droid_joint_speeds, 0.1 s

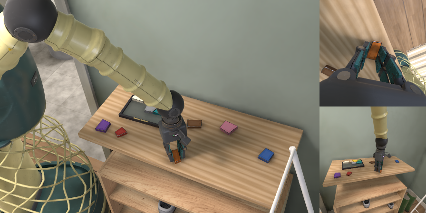R joints 136 11 10 107 -28 -33 92, 727 -220 25, 0 0 -100, -93 -36 0, 28. Torso joints 629. Base. Camera 840 -1040 1076, -12 70 -71, 99 8 -10

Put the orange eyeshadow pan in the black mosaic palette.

[0.15, -0.04, 0.03, 0.07, 0.06, -0.07, 0.19, 0.78, 0.008, 0.000, 0.000, 0.00]
